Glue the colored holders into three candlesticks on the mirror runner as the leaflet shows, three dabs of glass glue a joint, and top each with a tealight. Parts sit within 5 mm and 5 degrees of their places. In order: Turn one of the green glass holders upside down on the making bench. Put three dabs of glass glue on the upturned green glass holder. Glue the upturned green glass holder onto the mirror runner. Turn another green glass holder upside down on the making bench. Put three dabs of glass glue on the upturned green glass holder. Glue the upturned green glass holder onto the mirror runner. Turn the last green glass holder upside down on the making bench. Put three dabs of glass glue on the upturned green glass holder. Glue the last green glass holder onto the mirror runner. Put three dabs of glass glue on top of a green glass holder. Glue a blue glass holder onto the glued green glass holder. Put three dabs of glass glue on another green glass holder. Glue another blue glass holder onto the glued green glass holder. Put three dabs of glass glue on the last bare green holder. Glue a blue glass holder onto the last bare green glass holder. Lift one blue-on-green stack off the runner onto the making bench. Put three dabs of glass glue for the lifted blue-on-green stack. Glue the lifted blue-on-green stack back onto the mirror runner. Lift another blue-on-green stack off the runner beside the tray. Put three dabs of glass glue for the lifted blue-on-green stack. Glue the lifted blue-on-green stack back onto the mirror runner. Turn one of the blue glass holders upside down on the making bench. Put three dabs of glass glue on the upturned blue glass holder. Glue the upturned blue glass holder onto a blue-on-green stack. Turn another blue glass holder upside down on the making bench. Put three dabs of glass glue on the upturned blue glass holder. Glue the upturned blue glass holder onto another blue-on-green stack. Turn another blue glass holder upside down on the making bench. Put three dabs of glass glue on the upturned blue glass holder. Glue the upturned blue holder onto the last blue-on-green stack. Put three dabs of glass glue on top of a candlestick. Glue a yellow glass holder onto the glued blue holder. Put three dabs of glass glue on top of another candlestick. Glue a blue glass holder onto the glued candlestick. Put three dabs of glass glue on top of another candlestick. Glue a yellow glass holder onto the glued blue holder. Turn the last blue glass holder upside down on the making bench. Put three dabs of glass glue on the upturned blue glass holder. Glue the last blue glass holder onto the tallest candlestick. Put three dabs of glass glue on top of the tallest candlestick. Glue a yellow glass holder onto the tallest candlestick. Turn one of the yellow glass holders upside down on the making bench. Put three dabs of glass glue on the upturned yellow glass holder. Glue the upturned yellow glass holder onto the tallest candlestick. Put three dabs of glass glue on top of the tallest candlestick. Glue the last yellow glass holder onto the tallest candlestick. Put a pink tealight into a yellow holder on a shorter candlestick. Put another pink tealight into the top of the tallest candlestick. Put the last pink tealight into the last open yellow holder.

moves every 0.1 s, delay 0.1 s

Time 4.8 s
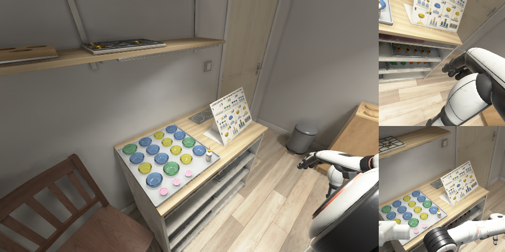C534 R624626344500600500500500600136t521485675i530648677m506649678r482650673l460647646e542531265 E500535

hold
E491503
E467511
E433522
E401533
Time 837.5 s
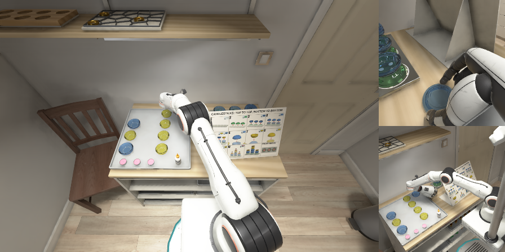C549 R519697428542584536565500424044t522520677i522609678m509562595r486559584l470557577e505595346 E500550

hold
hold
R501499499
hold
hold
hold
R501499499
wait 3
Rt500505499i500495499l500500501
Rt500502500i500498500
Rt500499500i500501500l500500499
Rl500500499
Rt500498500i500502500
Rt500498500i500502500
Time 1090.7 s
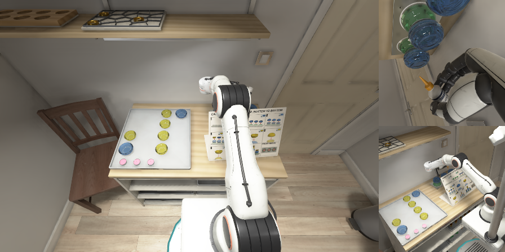C549 R594651451599499489509567574028t522540676i534589678m509590678r485559584l469557576e534576346 E500550

R536496504515500508500
R536497502515500509500
R534500500515501510500
R531500499514500510500
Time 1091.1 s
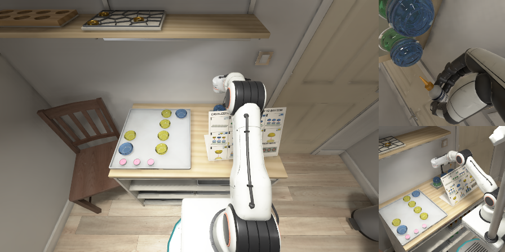C549 R610651453598514488504549587028t522540676i534589678m509590678r485559584l469557576e543571344 E500550

R527502499512500509500
R521504499509500507500
R515509500507500505500
R507512500
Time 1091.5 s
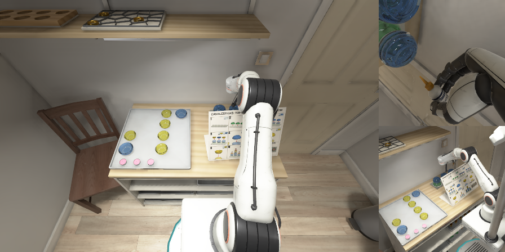C549 R622654453595529490500532595028t522540676i534589678m509590678r485559584l469557576e550567341 E500550

R503516499
R500516499
R499514498
R498510498
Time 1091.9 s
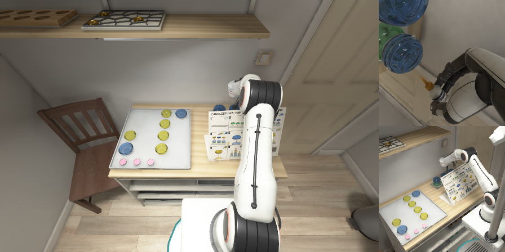C549 R624660453595531491499530596028t522540676i534589678m509590678r485559584l469557576e552570342 E500550

R498508498
R498505498
R498502498
hold
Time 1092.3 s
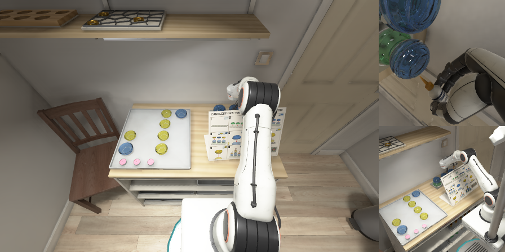C549 R623664453595531492499530595028t522540676i534589678m509590678r485559584l469557576e551572343 E500550

hold
hold
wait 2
R499498498
hold
